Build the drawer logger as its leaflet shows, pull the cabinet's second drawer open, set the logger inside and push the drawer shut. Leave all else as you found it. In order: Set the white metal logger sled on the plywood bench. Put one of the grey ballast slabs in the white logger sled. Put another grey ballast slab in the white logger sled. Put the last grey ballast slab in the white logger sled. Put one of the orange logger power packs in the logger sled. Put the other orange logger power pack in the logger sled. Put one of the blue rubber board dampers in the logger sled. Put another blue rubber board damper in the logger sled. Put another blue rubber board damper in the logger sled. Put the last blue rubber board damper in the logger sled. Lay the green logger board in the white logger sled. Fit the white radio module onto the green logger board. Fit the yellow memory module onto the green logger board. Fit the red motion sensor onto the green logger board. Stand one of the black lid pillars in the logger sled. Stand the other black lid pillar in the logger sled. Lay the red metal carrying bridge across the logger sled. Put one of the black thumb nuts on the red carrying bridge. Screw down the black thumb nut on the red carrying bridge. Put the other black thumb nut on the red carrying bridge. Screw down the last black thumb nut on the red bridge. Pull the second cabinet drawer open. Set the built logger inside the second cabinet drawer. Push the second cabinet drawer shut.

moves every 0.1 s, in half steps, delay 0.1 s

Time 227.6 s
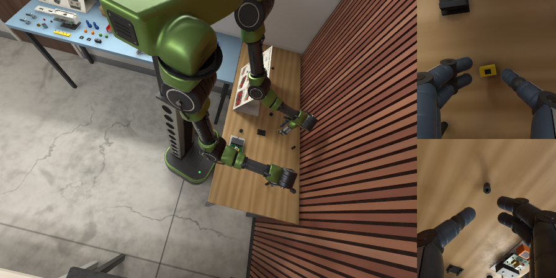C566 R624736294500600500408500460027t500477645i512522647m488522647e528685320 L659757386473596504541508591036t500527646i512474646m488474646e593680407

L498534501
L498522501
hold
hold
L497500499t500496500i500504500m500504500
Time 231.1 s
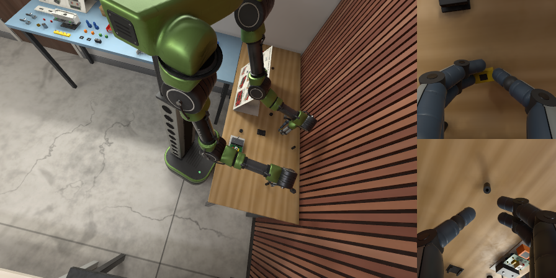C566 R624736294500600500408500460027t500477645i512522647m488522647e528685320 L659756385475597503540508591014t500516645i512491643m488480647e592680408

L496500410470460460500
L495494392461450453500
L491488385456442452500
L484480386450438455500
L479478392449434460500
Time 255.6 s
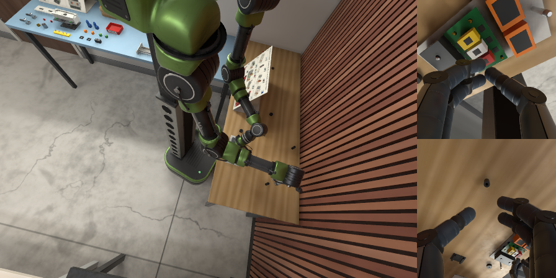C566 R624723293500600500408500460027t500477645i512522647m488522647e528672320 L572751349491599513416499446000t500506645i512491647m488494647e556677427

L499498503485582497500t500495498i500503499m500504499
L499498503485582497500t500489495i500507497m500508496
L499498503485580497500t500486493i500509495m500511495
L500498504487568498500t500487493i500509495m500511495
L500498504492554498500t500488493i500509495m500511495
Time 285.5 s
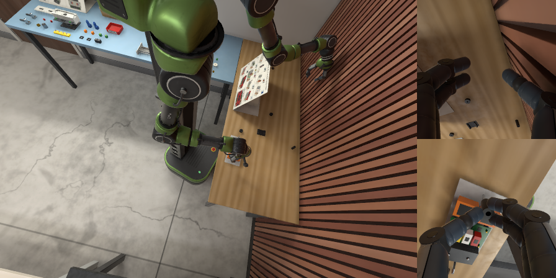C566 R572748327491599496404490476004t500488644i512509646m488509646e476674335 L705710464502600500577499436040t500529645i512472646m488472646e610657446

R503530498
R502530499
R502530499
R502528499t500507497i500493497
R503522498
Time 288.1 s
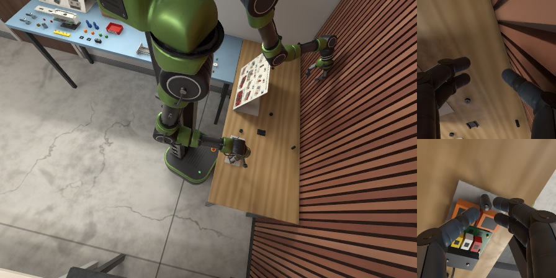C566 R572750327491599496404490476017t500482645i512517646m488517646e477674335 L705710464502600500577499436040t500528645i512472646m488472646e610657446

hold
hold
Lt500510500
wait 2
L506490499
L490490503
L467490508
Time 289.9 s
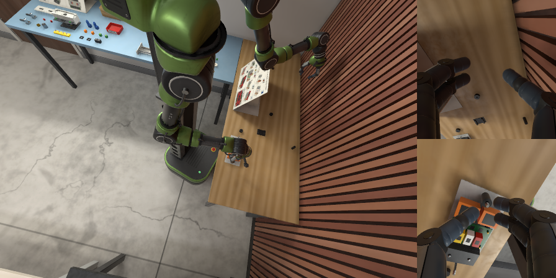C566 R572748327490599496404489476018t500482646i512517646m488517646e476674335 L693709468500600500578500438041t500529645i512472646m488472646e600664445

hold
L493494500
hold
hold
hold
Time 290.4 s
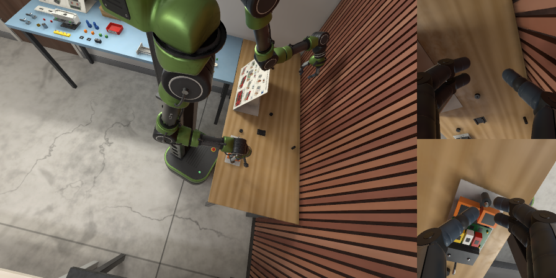C566 R572748327490599496404490476018t500482646i512517646m488517646e476674335 L693709468500600500578500438040t500529645i512472646m488472646e600664445

hold
R481488488496488505500t500496500i500504500m500504500
R464476475491476508500t500495500i500505500m500505500
R450464455484456512500m500505500
R446456439478440513500
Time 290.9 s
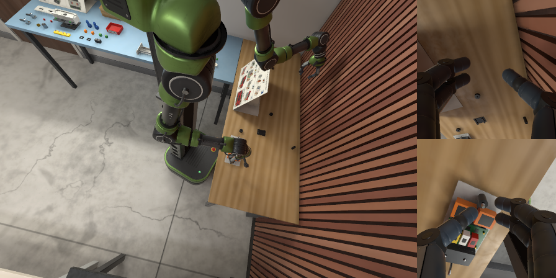C566 R569746324488599492406486469025t500478646i512520646m488520646e474673336 L693709468500600500578500438040t500529645i512472646m488472646e600664445

R458452428470426513500
R474454420467416510500
R496458419464412510500
R514464420465412507500
R533466422464412505500
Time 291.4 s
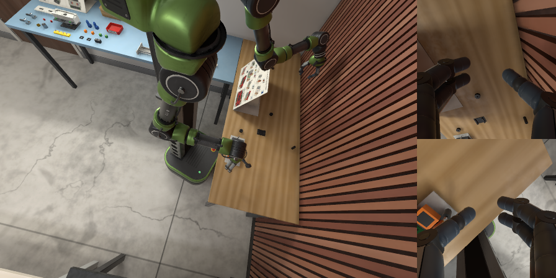C566 R563738311491594468431471434028t500477646i512522646m488522646e473672339 L693709468500600500578500438040t500529645i512472646m488472646e600664445

R546468429464410505500
R557470434463410503500
R562472440464410505500
R571474447465410504500
R576474451466410506500
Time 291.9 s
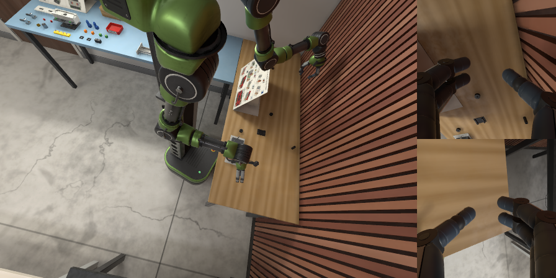C566 R575731295519582446486448416028t500477646i512522646m488522646e481675339 L693709468500600500578500438040t500529645i512472646m488472646e600664445

R581476457467410508500
R584478462467410510500
R582480470468410512500
R581482476469410514500
R579484481470410515500
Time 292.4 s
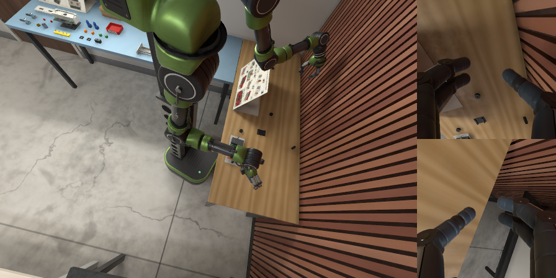C566 R592726287548572450538431438028t500477646i512522646m488522646e493676335 L693709468500600500578500438040t500529645i512472646m488472646e600664445

R579486484471410517500
R577486489470410520500
R574486492472410523500
R570488494473412525500
R565488492475412529500
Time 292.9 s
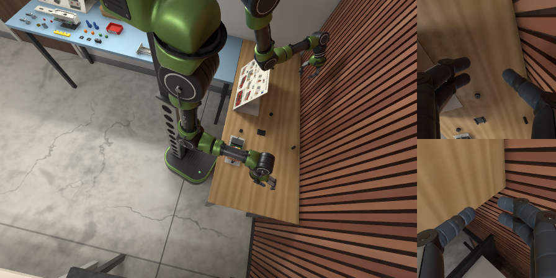C566 R609724285564571471571431488028t500477646i512522646m488522646e507677329 L693709468500600500578500438040t500529645i512472646m488472646e600664445

R559490493474414531500
R554490494474414534500
R546488492476414537500
R540484488475416540500
R534480483477418544500
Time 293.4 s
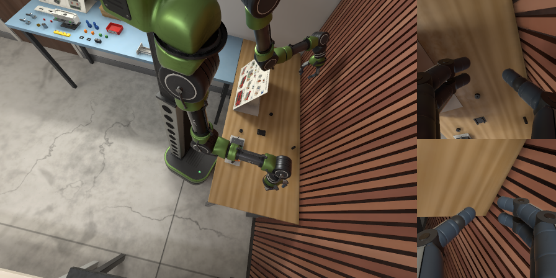C566 R621722284556582495575451545028t500477646i512522646m488522646e523674324 L693709468500600500578500438040t500529645i512472646m488472646e600664445

R530476480478420545500
R525468476478420550500
R519462473476422551500
R515454470479428552500
R510452469481434551500
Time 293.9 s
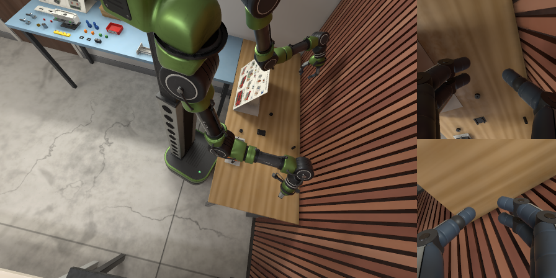C566 R626717280526596505548483586028t500477646i512522646m488522646e539667319 L693709468500600500578500438040t500529645i512472646m488472646e599664445

R505454474485448541500
R502464480489462532500
R499476487492478518500
R498486492496488509500
hold
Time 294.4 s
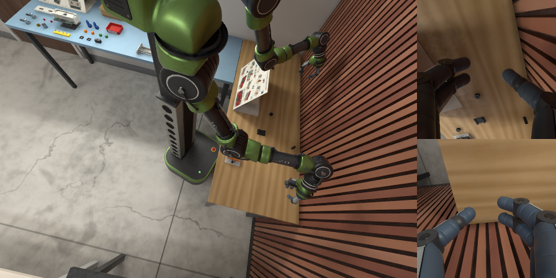C566 R627710275501600500521500598028t500477646i512522646m488522646e548663317 L693709468500600500578500438040t500529645i512472646m488472646e599664445

R497498499
hold
hold
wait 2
R493498500
R493496500
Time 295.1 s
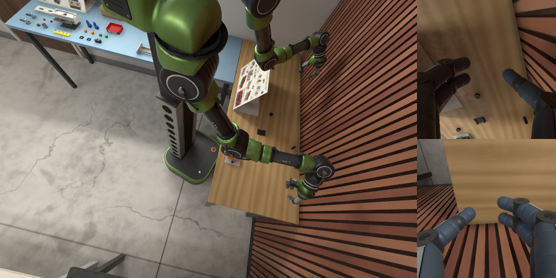C566 R627710275500600500520500598028t500477646i512522646m488522646e548663317 L693709468500600500578500438040t500529645i512472646m488472646e599664445

hold
hold
hold
hold
B500502505
B499506517
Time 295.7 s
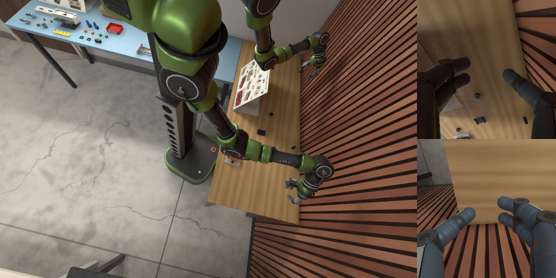C566 R627710276500600500520500598028t500477646i512522646m488522646e548663318 L692709468500600500578500438040t500529645i512472646m488472646e599664446

B497511533
B496515548
R497496508 B495519559
B494522567
B493524571
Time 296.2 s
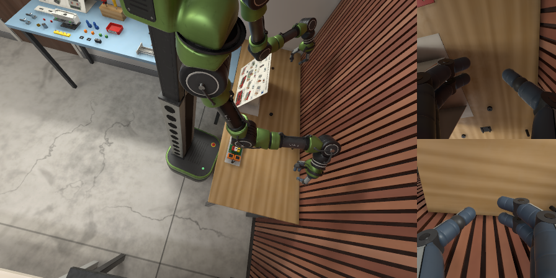C566 R648710308500600500501500600028t500477646i512522646m488522646e562663334 L677709509500600500588500453040t500529645i512472646m488472646e589664470

B493523570
B494521566
B495518558
B496515546
B497511532
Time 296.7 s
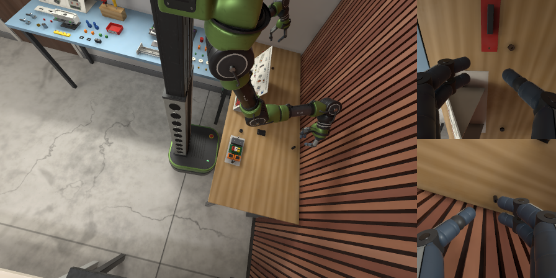C566 R665709352500600499479500598028t500477646i512522646m488522646e575663358 L648709555500600500597500475040t500529645i512472646m488472646e571664496

B499505516
hold
hold
hold
hold
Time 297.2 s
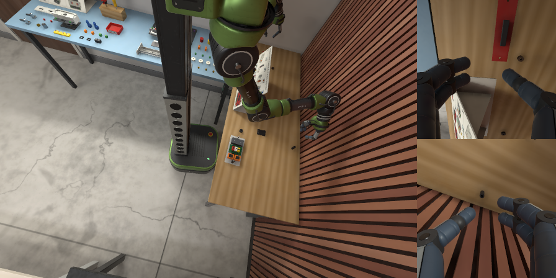C566 R667710356500600500476500597028t500477646i512522646m488522646e577663361 L644709558500600500597500477040t500529645i512472646m488472646e569664499

hold
hold
hold
hold
hold
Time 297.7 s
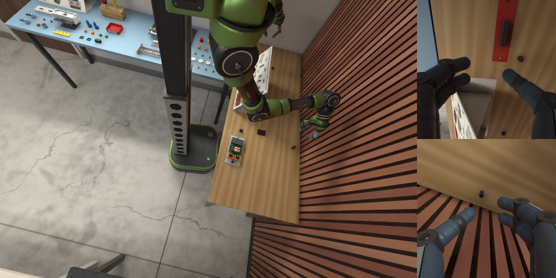C566 R666709357500600500476500597028t500477646i512522646m488522646e577663361 L644709559500600500597500477040t500529645i512472646m488472646e569664499

hold
hold
hold
hold
R498504498 L498502498
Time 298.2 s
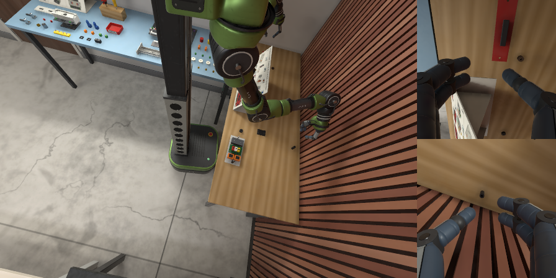C566 R666710357500600500476500597028t500477646i512522646m488522646e577663361 L644709559500600500597500477040t500529645i512472646m488472646e569664499

R498514496e504514500 L498512498e502514502
R498530496e504530500 L498528496e502530502
R498548498e504546500 L498546496e502546500
R498560498e502552500 L498560498e502552500
R498564498e502554500 L498564498e502554500
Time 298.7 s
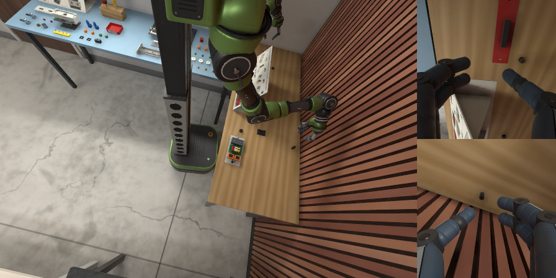C566 R666715357500600500476500597028t500477646i512522646m488522646e577667361 L644714559500600500597500477040t500529645i512472646m488472646e569668499

R498560498e502554500 L498560498e502554500
R498556498e502554500 L498554498e502554500
R498554498e502554500 L498552498e502554502
R498554498e504554500 L498552498e502554502
R498556498e504554500 L498554498e502554502
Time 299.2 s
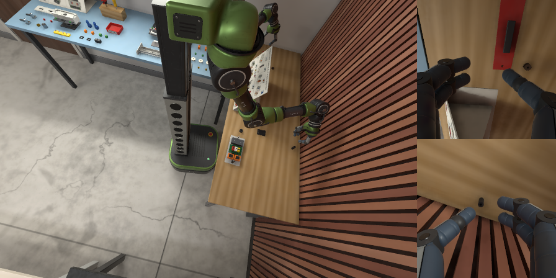C566 R666728357500600500476500597028t500477646i512522646m488522646e577680361 L644728559500600500597500477040t500529645i512472646m488472646e569681499

R498552498e504554500 L498552498e502554502
R498554498e502554500 L498554498e502554502
R498552498e502554500 L498552498e502554502
R498552498e502554500 L498550498e502554502
R498544498e504554502 L498542498e502554502
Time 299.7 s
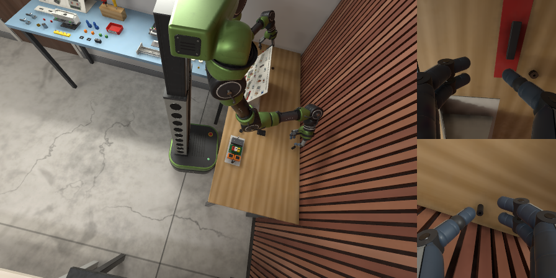C566 R666740357500600500476500597028t500477646i512522646m488522646e577691361 L644739559500600500597500477040t500529645i512472646m488472646e569693499

R498530498e504542502 L498528498e502542502
hold
hold
hold
hold
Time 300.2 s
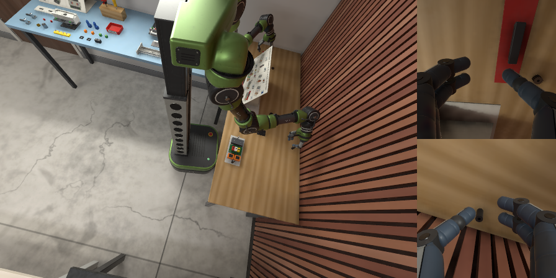C566 R666743357500600500476500597028t500477646i512522646m488522646e577697361 L644742559500600500597500477040t500529645i512472646m488472646e569698499

R514504497
R532506493
R555510487
R567516484
R561522485
R543524490
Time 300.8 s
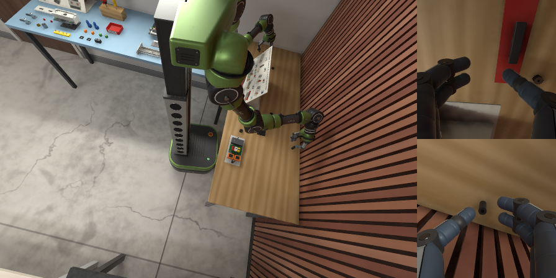C566 R675745355499600500476500597028t500477646i512522646m488522646e586690361 L644743559500600500597500477040t500529645i512472646m488472646e569698499

R522520494
hold
hold
hold
hold
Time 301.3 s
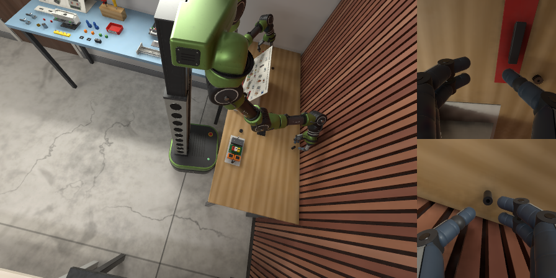C566 R679749355500600500476500597028t500477646i512522646m488522646e589688361 L644743559500600500597500477040t500529645i512472646m488472646e569698499

R500514496
R498530496502498500500 L498498498
R498540496
R498542498
R498538500
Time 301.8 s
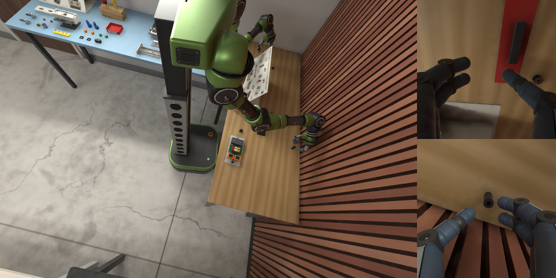C566 R680753354500600500475500597028t500477646i512522646m488522646e590687361 L644743559500600500597500477040t500529645i512472646m488472646e569698499

R496534500500500498500
R496524500
hold
hold
Rt500505500i500496500m500496500
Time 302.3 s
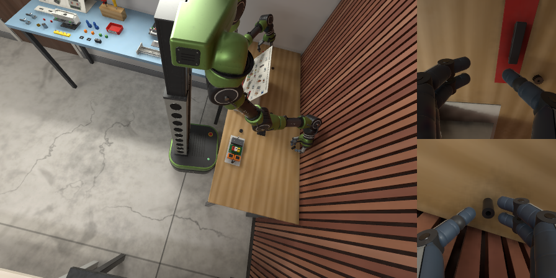C566 R680759355500600500475500597028t500477646i512522646m488522646e590687361 L644743559500600500597500477040t500529645i512472646m488472646e569698499

Rt500506500i500495500m500495500
hold
Rt500506500i500495500m500495500
Rt500506500i500495500m500495500
Rt500506500i500495500m500495500
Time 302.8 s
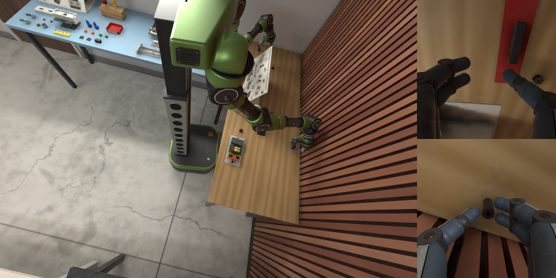C566 R680759355500600500475500597015t500485646i512516646m488516647e590687361 L644743559500600500597500477040t500529645i512472646m488472646e569698499

Ri500495500m500495500
Ri500499500m500499500
Rt500505498i500498499m500498499
Rt500508496i500496498m500495498
Rt500509495i500494497m500494497
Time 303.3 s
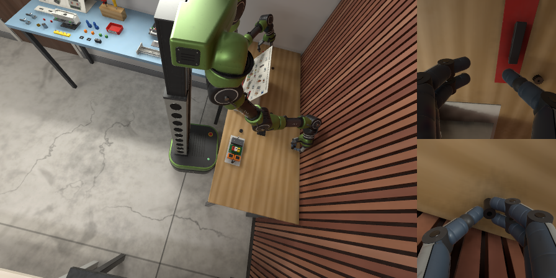C566 R680759355500600500475500597007t500489646i512513647m488513647e590687361 L644743559500600500597500477040t500529645i512472646m488472646e569698499

Rt500508496m500493497
Ri500493497
hold
hold
R498488498
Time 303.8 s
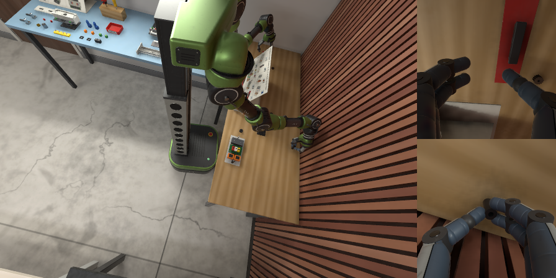C566 R680759355500600500475500597004t500491644i512512646m488512646e590687361 L644743559500600500597500477040t500529645i512472646m488472646e569698499

R498478498
R498464498
R496460498
R498466498
hold
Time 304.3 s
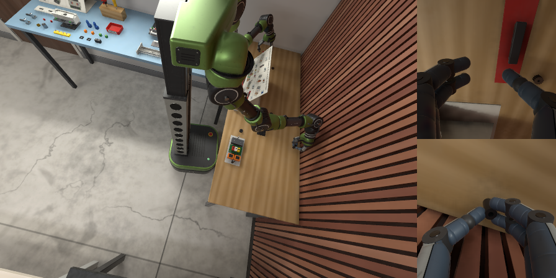C566 R679754355500600500475500597004t500491644i512512646m488512646e589688361 L644743559500600500597500477040t500529645i512472646m488472646e569698499

hold
hold
hold
R476496502500496500500t500506498m500493497
R450494504500492500500
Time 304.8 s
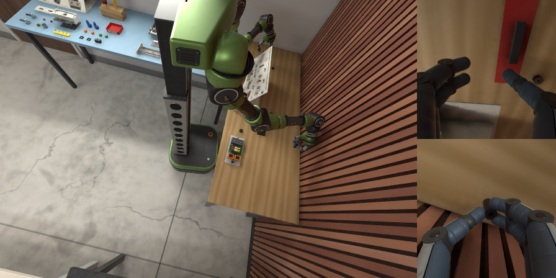C566 R680752354500600500475500597004t500491644i512512646m488512646e589688361 L644743559500600500597500477040t500529645i512472646m488472646e569698499

R412494510500488500500
R385490512500482500500
R359486518500478500500
R345482521500476500500
R339482522500476500500
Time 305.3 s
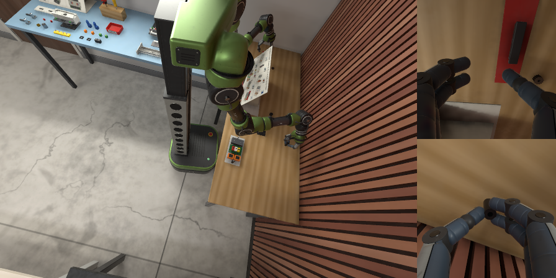C566 R657750358501600500463500593005t500490645i512512646m488512646e565703360 L644743559500600500597500477040t500529645i512472646m488472646e569698499

R337484520500474502500
R337486520500474502500
R337486520500474502500
R337486522500474502500
R337484524500474502500
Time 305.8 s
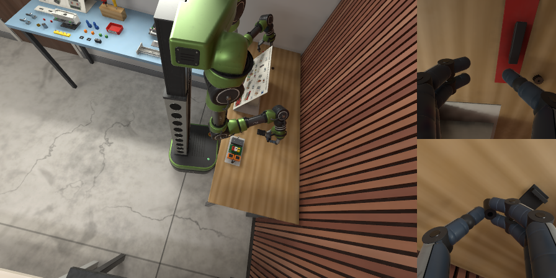C566 R628747362501600500449500586005t500490645i512512646m488512646e540710357 L644743559500600500597500477040t500529645i512472646m488472646e569698499

R337484524500474502500
R339484522500474502500
R347486517500476502500
R361488514502478502500
R388494510502482502500
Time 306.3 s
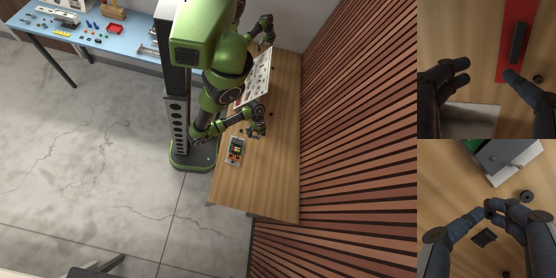C566 R594744367501600500434501575004t500490645i512512646m488512646e506707343 L644743559500600500597500477040t500529645i512472646m488472646e569698499

R416500507502488500500
R450504502
R474502500500496500500
hold
hold
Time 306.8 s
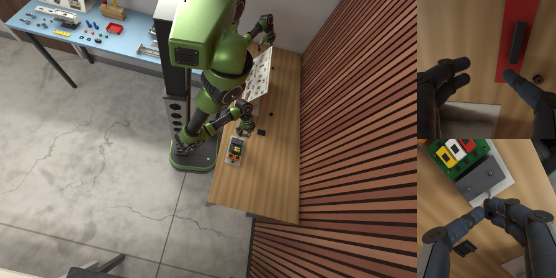C566 R583744368501600500430500571004t500490645i512512646m488512646e498704336 L644743559500600500597500477040t500529645i512472646m488472646e569698499

hold
R498502498506500503500
R498502498513500507500
R498508496
R498510498508500503500
R498510498
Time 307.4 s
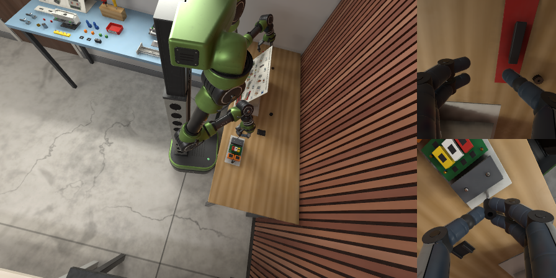C566 R583745368498600505429495571004t500490645i512512646m488512646e497704337 L644743559500600500597500477040t500529645i512472646m488472646e569698499

hold
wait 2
R498500498
hold
R498502498
R498506496
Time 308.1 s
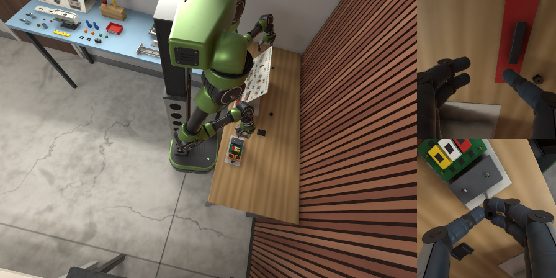C566 R583746368497600506429494571004t500490645i512512646m488512646e497704338 L644743559500600500597500477040t500529645i512472646m488472646e569698499

R498510496
R498512496
R498510498
hold
hold
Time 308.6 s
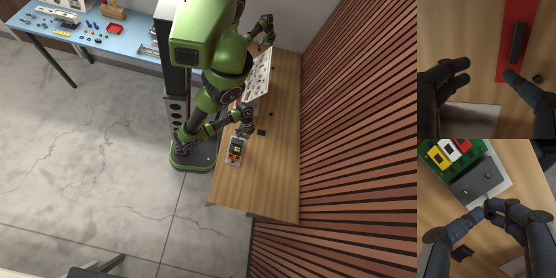C566 R583747367497600506429494571004t500490645i512511645m488511645e496703338 L644743559500600500597500477040t500529645i512472646m488472646e569698499

hold
R498500498
R498494498
R498494498
hold
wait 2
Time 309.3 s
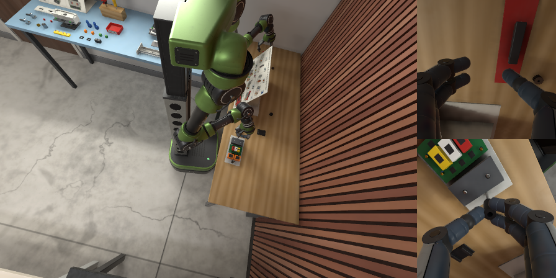C566 R583747367497600506429494571004t500490645i512511645m488512645e496704338 L644743559500600500597500477040t500529645i512472646m488472646e569698499

hold
R498500500498500498500
R498502500494500499500
R498506500
R498508500
hold
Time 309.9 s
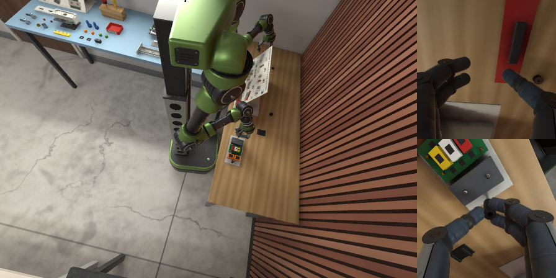C566 R583747368498600504429496571004t500490645i512511645m488512645e497704337 L644743559500600500597500477040t500529645i512472646m488472646e569698499

hold
hold
R498498500
R498492500
R498492500
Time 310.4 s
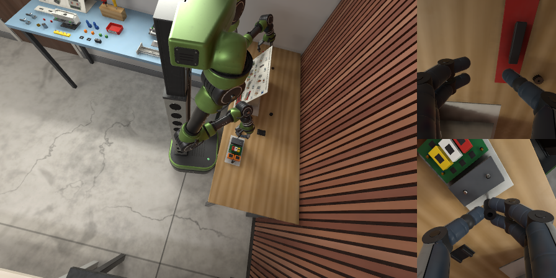C566 R583747368498600503429496571004t500490645i512511645m488511645e497704337 L644743559500600500597500477040t500529645i512472646m488472646e569698499

hold
R498496498
hold
hold
R500502498500500498500
R500506498
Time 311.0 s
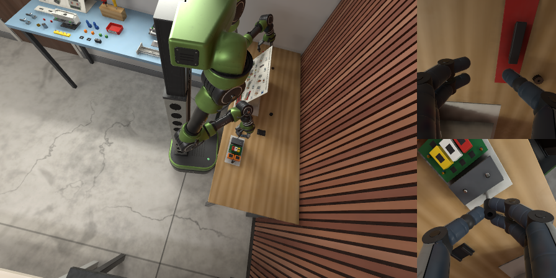C566 R583746368498600503429496571004t500490645i512511645m488512645e497704337 L644743559500600500597500477040t500529645i512472646m488472646e569698499

R500508496
R498510496
hold
hold
hold
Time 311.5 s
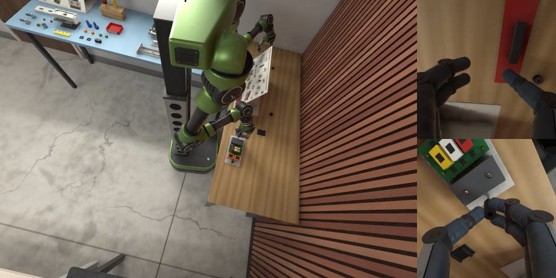C566 R583748368499600503429497571004t500490645i512511645m488512645e497704336 L644743559500600500597500477040t500529645i512472646m488472646e569698499

hold
R500508498
R500518498
R500524498
R498528500
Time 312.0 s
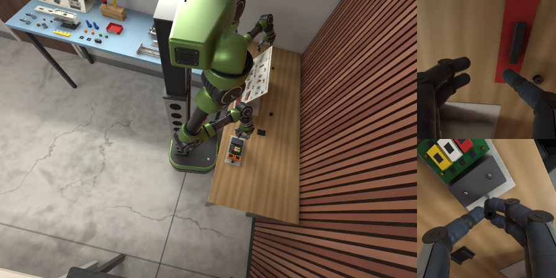C566 R584750368499600503429497571004t500490645i512511645m488512645e497704337 L644743559500600500597500477040t500529645i512472646m488472646e569698499

R498528498
R496530498
R498528496
R498528496
R498520496
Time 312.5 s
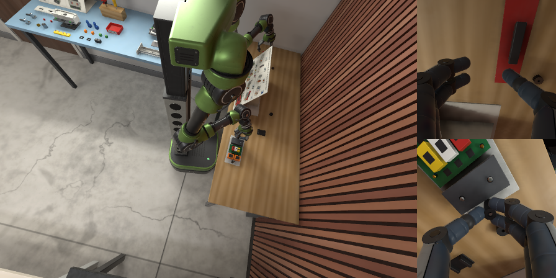C566 R583755368499600503429497571004t500490645i512511645m488512645e497703336 L644743559500600500597500477040t500529645i512472646m488472646e569698499

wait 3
R496506498
R498502498t500504499i500495499m500495499
Rt500501500i500498500m500498500
Rt500499500i500501500m500501500
Rt500498500i500502500m500502500
